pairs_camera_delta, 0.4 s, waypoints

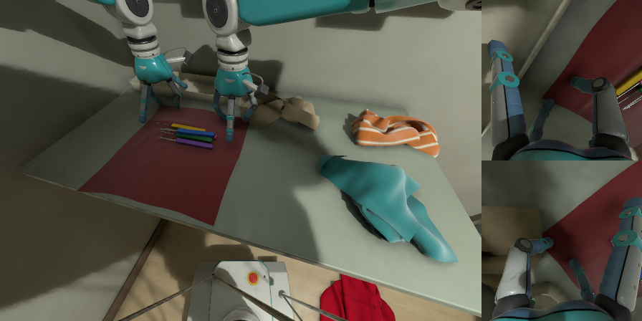R -16 -116 427, 0 62 79, -100 -8 6, 40, tips 0 -27 123, 96 0 109, 0 27 123, -94 0 110. L -210 -164 464, 0 61 79, 93 29 -23, 40, tips 0 27 123, 92 0 112, 0 -27 123, -95 0 110. Base. Head 0 52. Camera 1055, 0 -61 -79

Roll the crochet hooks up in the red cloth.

R: position x=+0 y=+5 z=+7 rotation rx=+0.1 ry=+0.0 rz=+0.0 grip=+1 thumb thumb_x=+0 thumb_y=-1 thumb_z=+0 index index_x=+0 index_y=+0 index_z=+0 middle middle_x=+0 middle_y=+1 middle_z=+0 ring ring_x=-3 ring_y=+0 ring_z=-3 | L: position x=+0 y=+6 z=+7 rotation rx=+0.1 ry=+0.0 rz=+0.1 grip=+1 thumb thumb_x=+0 thumb_y=+0 thumb_z=+0 index index_x=+3 index_y=+0 index_z=-3 middle middle_x=+0 middle_y=+0 middle_z=+0 ring ring_x=-2 ring_y=+0 ring_z=-2 | base forward=+0 left=+0 turn_left=+0.0 | head pan=-0.1 tilt=+0.0
